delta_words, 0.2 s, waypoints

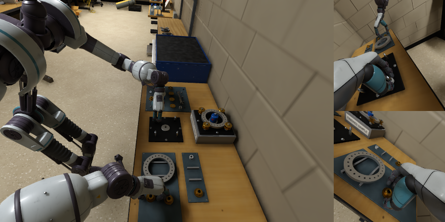R -7 724 274, -1 100 0, 99 1 17, 46, tips 21 25 153, 34 91 154, 9 91 154. L -9 724 736, -4 100 -2, -18 2 98, 9, tips 21 -42 153, 34 -74 155, 8 -68 153. Base. Camera 1554, 6 66 75, 100 -8 0

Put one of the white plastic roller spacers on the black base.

R right 0 close 9t500505500i500497500m500497500 L down 1 tipaway 0 close 1t500501500m501499500 B500500500
